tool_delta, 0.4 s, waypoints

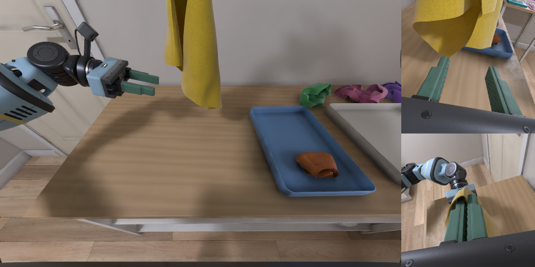R 2 -83 360, -90 43 8, 9 0 100, 2. L -127 180 328, 97 24 2, 2 -1 -100, 48. Base. Head 0 49. Camera 1142, 0 75 66, 100 0 0

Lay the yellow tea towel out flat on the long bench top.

R500500500500500500501 L506499520492504502500 B500500500 E500500
